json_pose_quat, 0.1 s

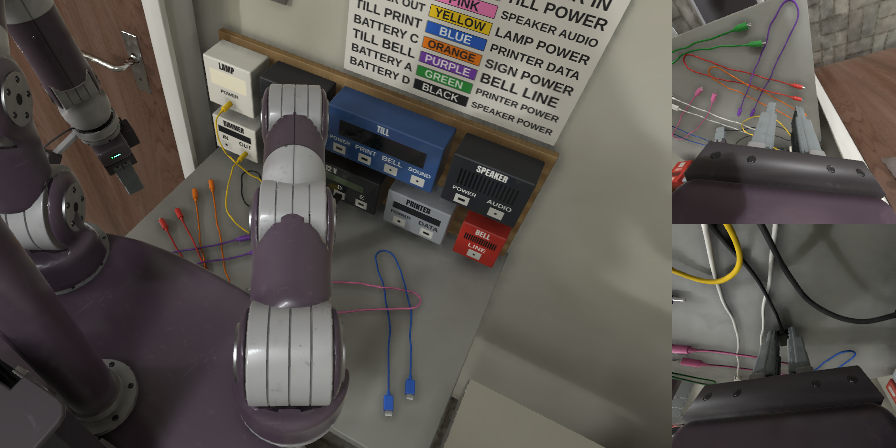R 440 -20 17, -15 -35 -93, 93 -36 -1, 16. L 271 287 207, 12 -6 -99, 43 90 0, 25. Base. Camera -130 -312 896, 57 26 -78, 48 -87 6
{"right": {"position": [0.440, -0.020, 0.017], "rotation": [0.103, 0.808, 0.557, -0.162], "gripper": 0.016}, "left": {"position": [0.271, 0.287, 0.207], "rotation": [0.067, 0.218, 0.973, -0.016], "gripper": 0.025}, "base": [0.000, 0.000, 0.000]}

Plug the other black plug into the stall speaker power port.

{"right": {"position": [0.441, -0.020, 0.030], "gripper": 0.000}, "left": {"position": [0.272, 0.287, 0.207]}}
